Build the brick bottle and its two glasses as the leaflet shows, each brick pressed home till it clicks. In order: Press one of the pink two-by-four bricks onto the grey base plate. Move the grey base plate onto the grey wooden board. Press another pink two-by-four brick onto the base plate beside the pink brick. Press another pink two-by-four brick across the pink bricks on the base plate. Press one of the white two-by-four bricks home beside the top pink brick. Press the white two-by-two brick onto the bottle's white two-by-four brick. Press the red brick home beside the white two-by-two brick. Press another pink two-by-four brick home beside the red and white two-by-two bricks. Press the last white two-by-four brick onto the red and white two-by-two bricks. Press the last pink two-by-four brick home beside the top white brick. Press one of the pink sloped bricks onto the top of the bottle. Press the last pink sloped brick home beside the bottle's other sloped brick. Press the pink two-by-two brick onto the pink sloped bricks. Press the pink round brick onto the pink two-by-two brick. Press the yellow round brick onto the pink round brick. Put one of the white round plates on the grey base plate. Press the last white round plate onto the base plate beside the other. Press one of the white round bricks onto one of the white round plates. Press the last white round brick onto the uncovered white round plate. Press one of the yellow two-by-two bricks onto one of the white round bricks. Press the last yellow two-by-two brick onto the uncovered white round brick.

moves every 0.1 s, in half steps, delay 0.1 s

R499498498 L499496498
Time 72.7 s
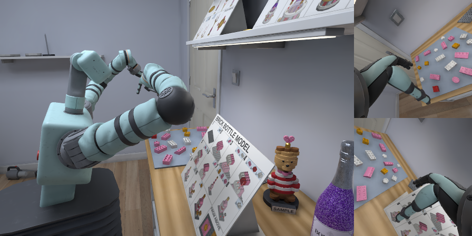C517 R497567464500600499591500542081t513490603i518589604m503589605e494533382 L457553547500600500409500458081t513510603i518411604m503410605e383543578

R501496480499504496500
R506492453496510489500
R510490435493514486500
R510490428493516486500
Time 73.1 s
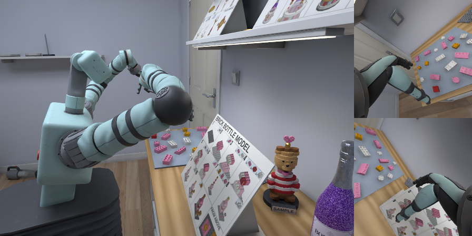C517 R498566455507600496593495537081t513490603i518589604m503589605e491531375 L457553547500600499409500458081t513510603i518411604m503410605e383543578

R508490429493516486500 L497498497
R507492430490516484500
R507492430490518484500
R507488432491518486500
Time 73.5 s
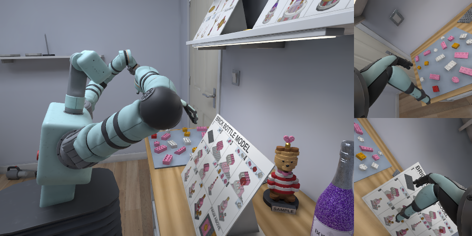C517 R501564440518598489596486525081t513490603i518589604m503589605e485530365 L457553547500600499409500458081t513510603i518411604m503410605e383543578

R509488431491516486500
R511490430492516484500
R507492449494512489500
R502494476496506495500
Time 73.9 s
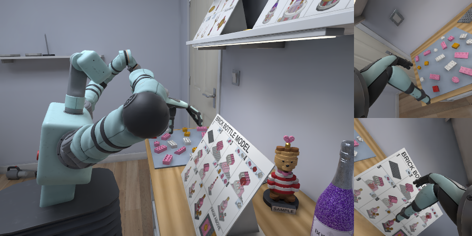C517 R503563426525595483596477516081t513490603i518589604m503589605e479532356 L457553547500600499409500458081t513510603i518411604m503410605e383543578

hold
hold
hold
hold
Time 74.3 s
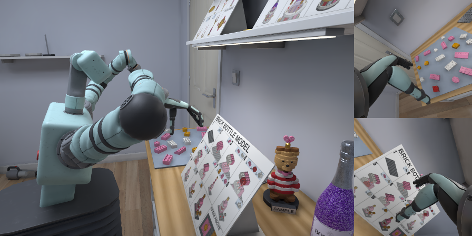C517 R503562425526595481596477515081t513490603i518589604m503589605e479531356 L457553547500600499409500458081t513510603i518411604m503410605e383543578

hold
R497494497
hold
hold
R497498499
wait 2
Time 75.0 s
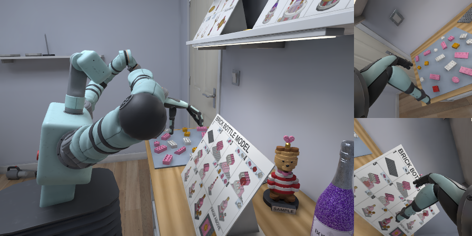C517 R503562425526595481596477515081t513490603i518589604m503589605e479531355 L457553547500600500409500458081t513510603i518411604m503410605e383543578

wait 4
L505516502500510500500t500498501i500502501m500502500
L515536507500520500500t500493501i500507501m500508500
L522552513500528500500t500489501i500511501m500512500
L524560515500532500500t500487500i500512500m500512500
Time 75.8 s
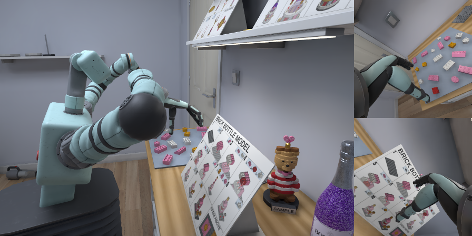C517 R503562425526595481596477515081t513490603i518589604m503589605e479531355 L460560549499600500404499470073t513504605i518419606m503418605e381548579

L524560515499534498500t500496501i500501500m500501500
L524560515501534497500t500482500i500511501m500506500
L524562513502532499500t500497500i500504500
L526564512500532500500t500488499i500508500m500505500
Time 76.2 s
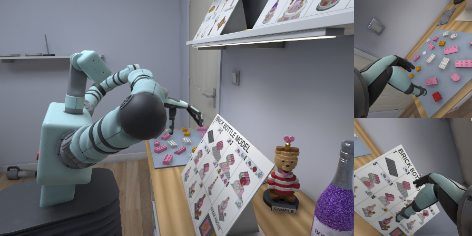C517 R503562425526595481596477515081t513490603i518589604m503589605e479531355 L466573552500600500400500493053t513491605i518427606m503424605e380554581

L526566514500534500500t500504499i500496499
L525566516500534500500i500498500
L524564515499534498500t500506500
L524562515499534498500
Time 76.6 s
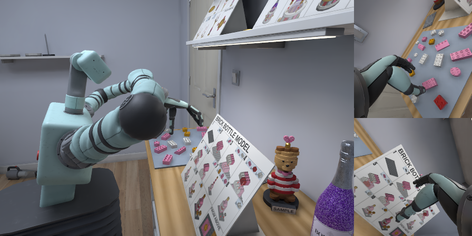C517 R503562425526595481596477515081t513490603i518589604m503589605e479531355 L472590556500600499402500522053t513493604i518427606m503427605e383567582

L524562513502532499500
L523562511502528499500e528560496
L519552510502516499500
L514538510
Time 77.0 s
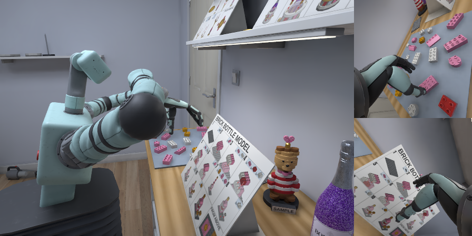C517 R503562425526595481596477515081t513490603i518589604m503589605e479531355 L478603559500600500408500540054t513494605i518427606m503427605e388578582

L506518504
L500504500500500500500
hold
hold
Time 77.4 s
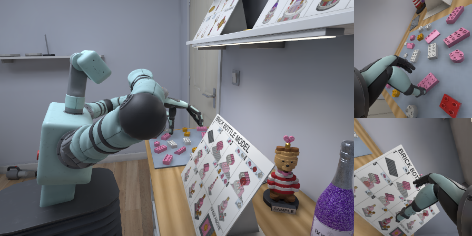C517 R503562425526595481596477515081t513490603i518589604m503589605e479531355 L479606560500600500409500540054t513494605i518427606m503427605e388580581

hold
hold
L497494497
L497492497
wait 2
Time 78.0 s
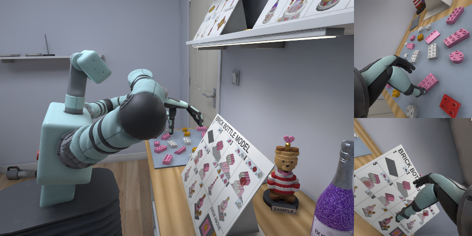C517 R503562425526595481596477515081t513490603i518589604m503589605e479531355 L479605559500600500409500540054t513494605i518427606m503427605e388580582

hold
L500510500
L500524500
L500536500
L499542503
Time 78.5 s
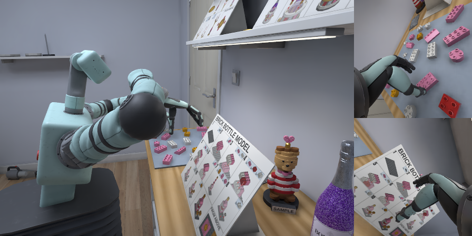C517 R503562425526595481596477515081t513490603i518589604m503589605e479531355 L479609560500600500409500540054t513494605i518427606m503427605e388582581

L499544503502498499500
L501542502
L500528500
L498516501
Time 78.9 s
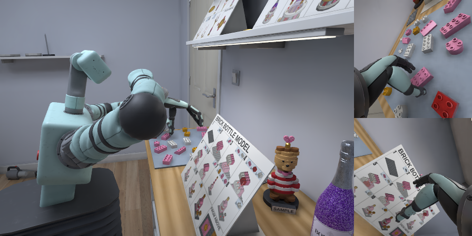C517 R503562425526595481596477515081t513490603i518589604m503589605e479531355 L479619560500600500408500540054t513494605i518427606m503427605e387587580

hold
hold
hold
hold
hold
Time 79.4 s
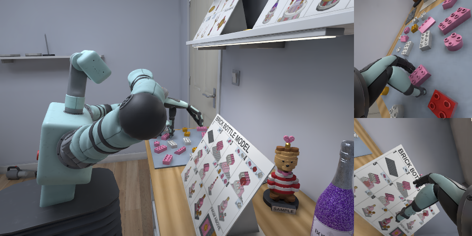C517 R503562425526595481596477515081t513490603i518589604m503589605e479531355 L479621561500600501408500540054t513494605i518427606m503427605e387588580

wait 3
Lt500495500i500503500m500505500
hold
Lm500505500
Lt500496500i500503500m500505500
Lt500496500m500505500
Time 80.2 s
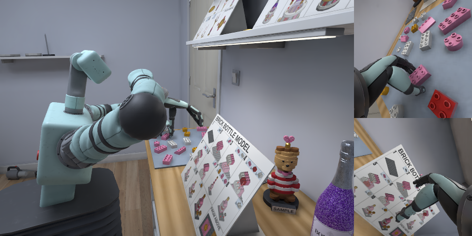C517 R503562425526595481596477515081t513490603i518589604m503589605e479531355 L479621561500600501408500540046t513490605i518430606m504432605e387588580

Lt500496500i500504500m500505500
Lt500496500i500505500m500505500
Lt500496500i500506500m500505500
Lt500496500i500506500m500505500
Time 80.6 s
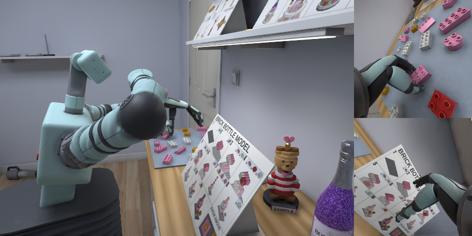C517 R503562425526595481596477515081t513490603i518589604m503589605e479531355 L479621561500600501408500540034t513484605i518436606m504440605e387588580

Lt500495500i500507500m500505500
Lt500495500i500507500m500505500
Lt500495500i500508500m500506500
Lt500494499i500508499m500506499
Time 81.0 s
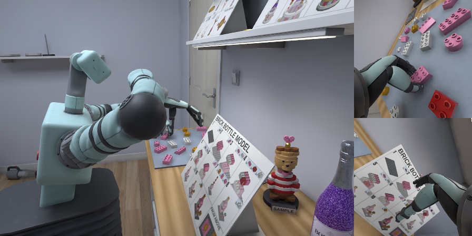C517 R503562425526595481596477515081t513490603i518589604m503589605e479531355 L479620560500600501408500540026t513482605i518442606m503443606e387588580

Lt500493499i500509499m500507499
Lt500498499i500505499m500507499
Lt500491498i500507498m500503499
Lt502474492i499517493m500508496
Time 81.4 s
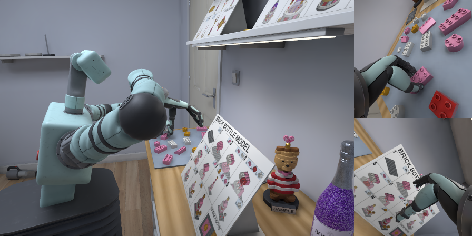C517 R503562425526595481596477515081t513490603i518589604m503589605e479531355 L479620560500600501408500540023t513483605i518447606m503448606e387587580

L497492499t504460483i498525488m501512494
L497470499t505456478i498528486m501515493
L501448496t505458479
L507432491m500516492
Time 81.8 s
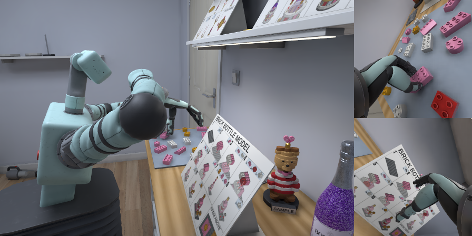C517 R503562425526595481596477515081t513490603i518589604m503589605e479531355 L479615560500600501408500540019t513479604i519449606m504447606e388584581

L517432483500504500500
L530444472500510500500i498528485
L543462461500514500500
L551476458500516500500
